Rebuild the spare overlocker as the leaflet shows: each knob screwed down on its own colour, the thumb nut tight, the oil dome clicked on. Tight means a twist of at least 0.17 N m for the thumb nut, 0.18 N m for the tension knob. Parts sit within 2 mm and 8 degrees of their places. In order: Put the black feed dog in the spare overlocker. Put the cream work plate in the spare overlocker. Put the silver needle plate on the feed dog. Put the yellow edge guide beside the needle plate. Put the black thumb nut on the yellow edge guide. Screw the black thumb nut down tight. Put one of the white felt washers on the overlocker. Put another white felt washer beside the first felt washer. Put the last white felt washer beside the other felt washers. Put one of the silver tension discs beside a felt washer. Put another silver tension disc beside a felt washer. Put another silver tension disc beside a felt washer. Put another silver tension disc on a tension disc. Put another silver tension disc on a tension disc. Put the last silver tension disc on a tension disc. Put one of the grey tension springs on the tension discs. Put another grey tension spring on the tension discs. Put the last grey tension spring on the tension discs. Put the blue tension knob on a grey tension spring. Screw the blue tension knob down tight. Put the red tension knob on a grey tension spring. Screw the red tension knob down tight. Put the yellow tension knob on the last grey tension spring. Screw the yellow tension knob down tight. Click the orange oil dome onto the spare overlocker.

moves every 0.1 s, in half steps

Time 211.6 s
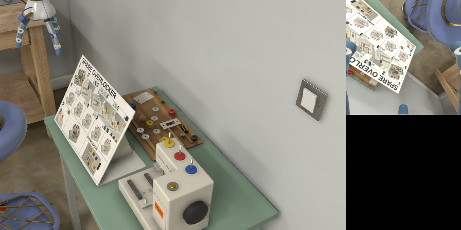C537 R402654547500600499431500572142t500418647i571541647m429541647e326610528

hold
R504500506500508500500
R507500516500520500500
R513500527500528500500
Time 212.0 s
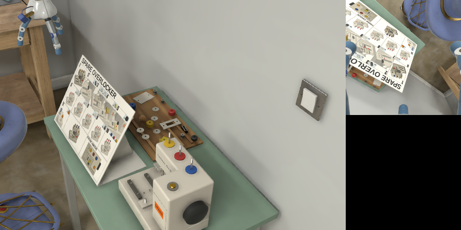C537 R403654550499600499439500579142t500418647i571541647m429541647e327610529

R517500531500534500500
R517500531500536500500
R517498531500536500500
R517498531500536500500
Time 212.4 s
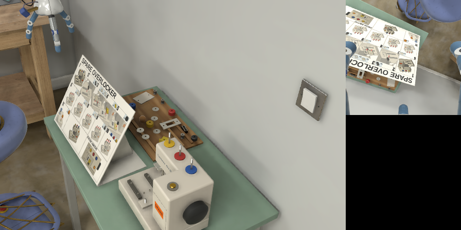C537 R407654557499600499463501593142t500418647i571541647m429541647e332609532

R517500531502536500500
R517502531502536498500
R517502531500536500500
R517500531500536500500
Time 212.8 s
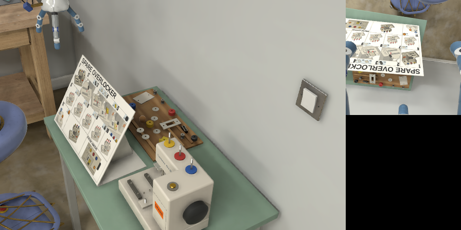C537 R411654564499600499490501599142t500418647i571541647m429541647e337609535

R517500533500536500500
R515500531502536500500
R517500531502536498500
R517502529500536498500
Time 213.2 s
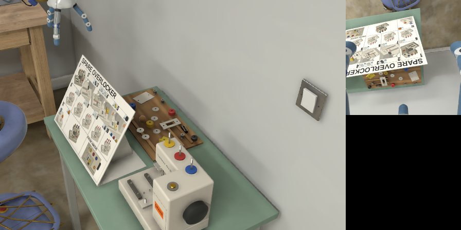C537 R415654571499600500518500598142t500418647i571541647m429541647e342609538

R517502531500536500500
R517502531500538500500
R515500531500536500500
R515500531502536500500
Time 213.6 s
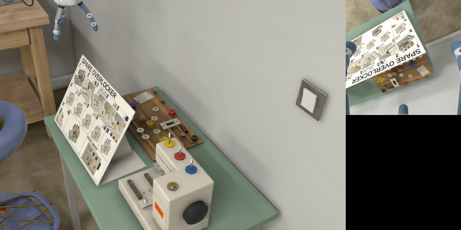C537 R418654577499600500545501589142t500418647i571541647m429541647e347610542

R517500531502536500500
R517498531500536500500
R515498531500536500500
R515498531500536498500
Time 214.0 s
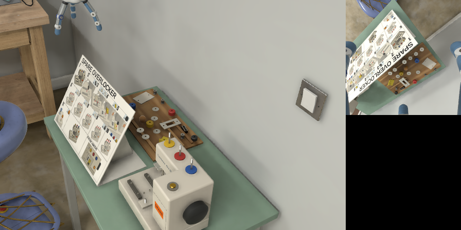C537 R422654584499600500568501573142t500418647i571541647m429541647e353611546

R515500529500536498500
R517502529502536500500
R517500531502536500500
R517500531500536500500
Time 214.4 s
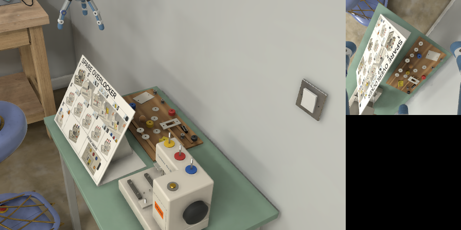C537 R426654591499600500586501551142t500418647i571541647m429541647e358613550

R519502531500536498500
R519502529500536498500
R517500529502536500500
R519502529502536500500
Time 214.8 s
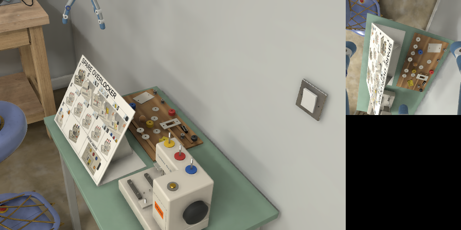C537 R430654598499600501597501525142t500418647i571541647m429541647e364616555

R517504531500536500500
R515502531500534500500
R511500526500530498500
R507500516500520498500
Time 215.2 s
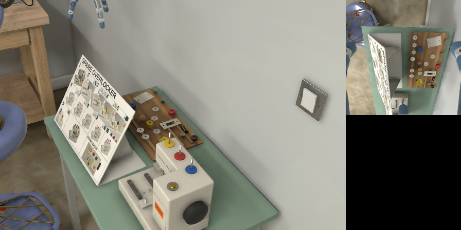C537 R433655604500600500600500501142t500418647i571541647m429541647e369620561

hold
hold
hold
R502500500
Re500492498
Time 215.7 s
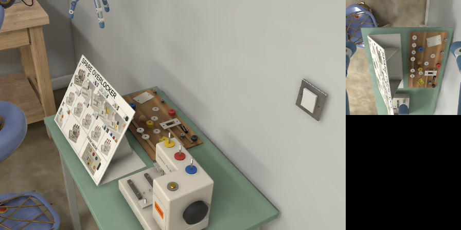C537 R433655604500600501600500500142t500418647i571541647m429541647e370621561

R500500500e496482496
Re492474494
Re492470494
R500500500e490464494
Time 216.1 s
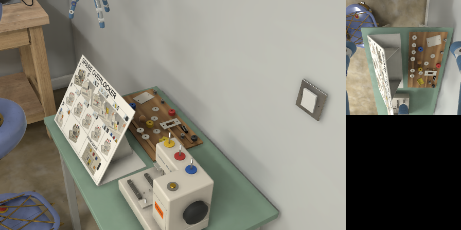C537 R434655604500600500600500500142t500418647i571541647m429541647e368616560

Re490460494
Re492458494
Re492456496
Re492454496
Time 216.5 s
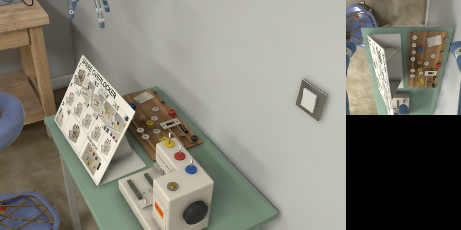C537 R434655604500600500600500500142t500418647i571541647m429541647e367607559

Re494454496
Re496456498
Re496458498
Re498460498
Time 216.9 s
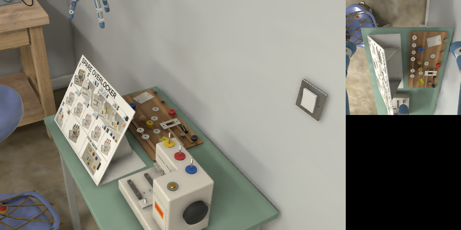C537 R433655604500600500600500500142t500418647i571541647m429541647e366597559

Re498464500
Re498468500
R500498500e500474500
Re500480500
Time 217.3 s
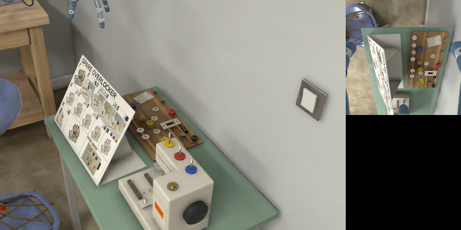C537 R433655604500600500600500500142t500418647i571541647m429541647e366590559

hold
hold
hold
hold
hold
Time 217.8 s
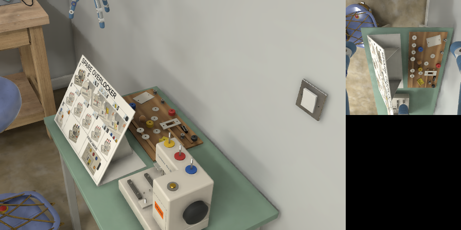C537 R434655604500600501600500500142t500418647i571541647m429541647e366589559

R500498500 B499494500
B497484500
B494474500
B493465500
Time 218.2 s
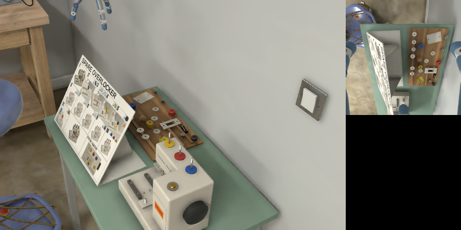C537 R437655599500600500600500500142t500418647i571541647m429541647e369589553

B492460500
B491458500
B491459500
B492462501
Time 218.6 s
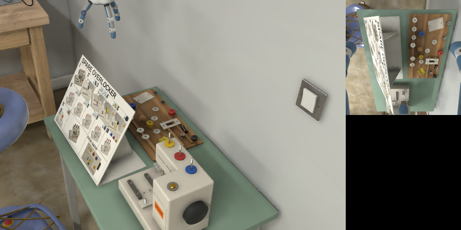C537 R447655583500600501600500500142t500418647i571541647m429541647e379589538

B494469501
B496479500
B498490500
R498498504500500500500 B503491500
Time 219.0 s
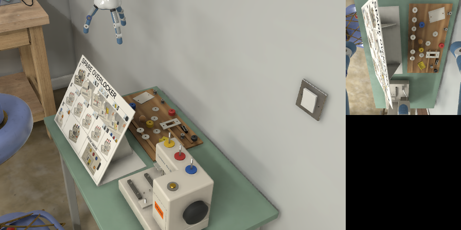C537 R452655575500600501600500500142t500418647i571541647m429541647e384589529

B510482499
R506502496 B517470499
B523460499
B525456499
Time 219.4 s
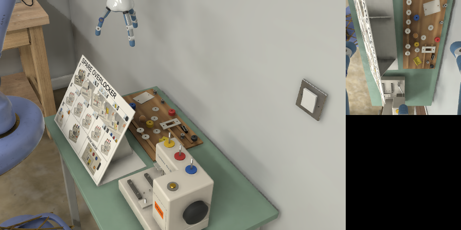C537 R466655570500600501600500500142t500418647i571541647m429541647e398589525

B525456499
B522463499
B515474499
R494498504 B508486499
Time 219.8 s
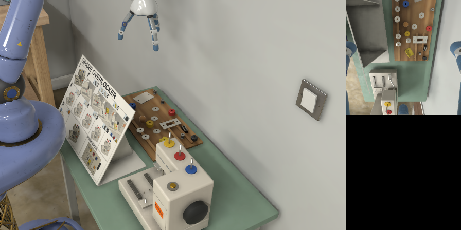C537 R484655565500600501600500499142t500418647i571541647m429541647e415589520

hold
hold
hold
hold
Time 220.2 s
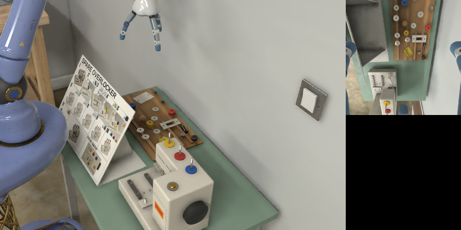C537 R485655565500600501600500499142t500418647i571541647m429541647e417589519

hold
hold
hold
hold
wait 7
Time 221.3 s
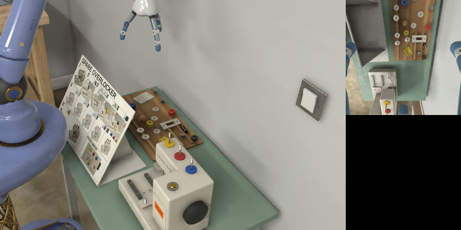C537 R485655565500600501600500499142t500418647i571541647m429541647e416589519

R514532501500496500500t500504500i496498500m504498500
R530566503500492498500t500510500i492495500m508495500
R540584502500490498500t500512500i490494500m510494500
R542588496500490498500t500510500i491495500m509495500
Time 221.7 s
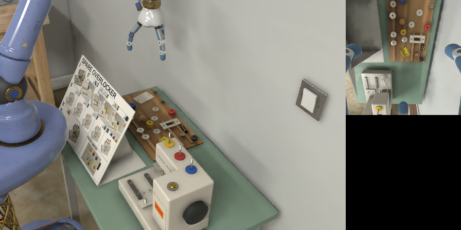C537 R490667565500600501600500504129t500428647i563536647m437536647e421592522

R544592492502488498500t500507500i491495500m509495500
R546594492502488496500t500505500i491495500m509495500
R546594496500488496500t500505500i491495500m509495500
R546596500500488496500t500506500i491495500m509495500
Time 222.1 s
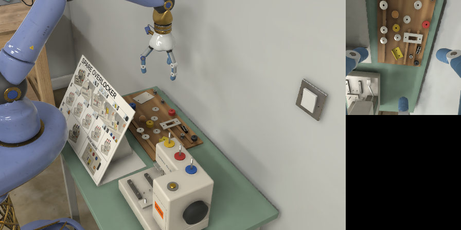C537 R500687563501600501599499513107t500436647i552530647m448530647e431599526

R546596500502490496500t500507500i491495500m509495500
R546596496502490496500t500508500i491495500m509494500
R548594498502488496500t500508500i490494500m510494500
R548592498502488496500t500508500i490494500m510494500
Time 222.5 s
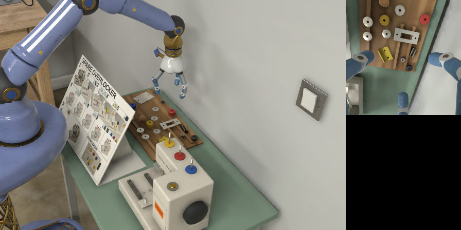C537 R510709563502600502598498521084t500445647i541524647m459523647e443611529

R548592498502488496500t500508500i490494500m511494500
R546594498502488496500t500508500i489494500m511494500
R542594500502488496500t500511500i489494500m511494500
R536592499502488496500t500512499i489494499m510494499
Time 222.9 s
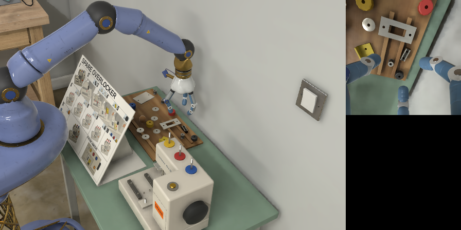C537 R520729562503600503595496530057t500456647i529517647m472516647e454626531

R526584499502490496500t500513499i495497499m505497499
R516570501502492496500t500513500i496497500m504498500
R508542502i500499500m501500500
Rt500506498i488493496m512493496
